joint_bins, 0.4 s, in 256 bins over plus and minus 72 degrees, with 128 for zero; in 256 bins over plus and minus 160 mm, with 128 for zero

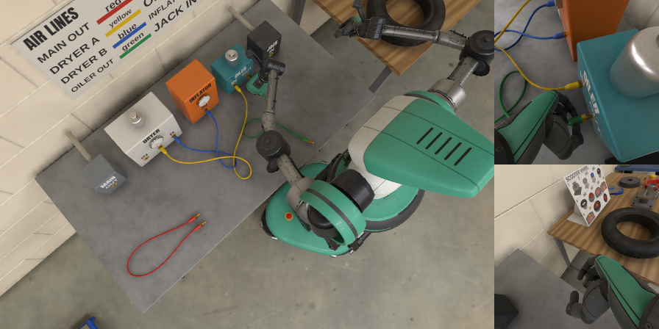R joints 14 95 -23 119 55 -56 133, 485 -413 158, 50 39 -77, 25 -92 -30, 13, tips 18 27 106, 17 67 107, 7 44 74, -10 40 66, -22 39 59. L joints 70 -8 -77 44 41 -83 161, 609 -63 32, 43 -40 -81, 8 -88 47, 1, tips 16 -35 106, 19 -58 108, 6 -45 63, -10 -43 56, -22 -41 51. Torso joints 313. Base. Camera 124 448 1347, 17 -17 -97, -69 -72 1

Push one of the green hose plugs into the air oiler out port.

128 128 128 128 128 128 128 36 128 128 128 128 128 128 128 128 128 128 128 128 128 128 128 128 127 128 126 128 129 127 0 128 128 128 128 128 128 128 128 128 128 128 128 128 128 128 128 128 128 128
